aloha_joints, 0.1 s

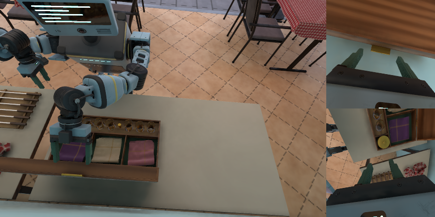R joints 146 44 -72 118 116 -105 -10, 393 -174 343, 17 7 -98, 98 0 17, 46. L joints 141 7 -75 46 64 -80 -142, 756 105 419, 73 0 -69, 0 100 0, 96. Torso joints 367. Base. Camera 883 381 1022, -50 3 -86, -5 100 6
[2.453, 0.129, -1.313, 0.800, 1.114, -1.391, -2.486, 0.87, 2.553, 0.775, -1.262, 2.051, 2.023, -1.839, -0.179, 0.42, 0.367, 0.000, 0.000, 0.000]

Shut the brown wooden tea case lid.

[2.453, 0.116, -1.314, 0.770, 1.109, -1.378, -2.499, 0.87, 2.553, 0.775, -1.262, 2.052, 2.023, -1.839, -0.179, 0.42, 0.368, 0.000, 0.000, 0.000]
